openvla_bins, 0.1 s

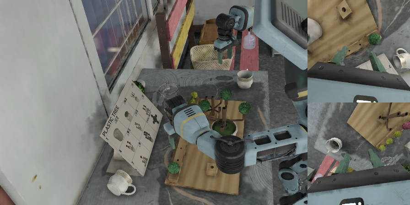R 372 -227 1594, 14 76 63, -79 47 -39, 56. L 116 169 1326, 15 75 64, -86 42 -28, 68. Base. Camera 1164, -14 -76 -63

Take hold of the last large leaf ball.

128 128 128 128 128 128 130 122 145 129 128 128 128 158 128 128 128
